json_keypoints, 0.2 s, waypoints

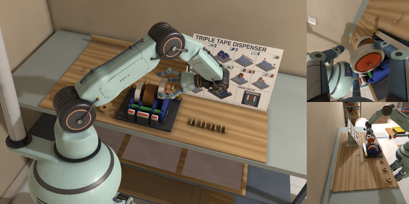R 380 -191 174, -4 94 -34, 2 -34 -94, 88, tips 0 -46 147, 51 21 146, -50 21 147. Base. Camera -612 -445 1035, 69 21 -69, 32 -95 3
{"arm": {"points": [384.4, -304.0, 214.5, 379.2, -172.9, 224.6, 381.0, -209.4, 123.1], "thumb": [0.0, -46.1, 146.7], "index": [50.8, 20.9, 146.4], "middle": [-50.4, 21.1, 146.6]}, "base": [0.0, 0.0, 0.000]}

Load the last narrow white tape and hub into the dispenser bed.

{"arm": {"points": [384.4, -304.0, 211.6, 379.3, -175.5, 214.5, 380.9, -206.9, 127.2], "index": [33.1, 19.2, 146.0], "middle": [-33.7, 19.2, 146.1]}}
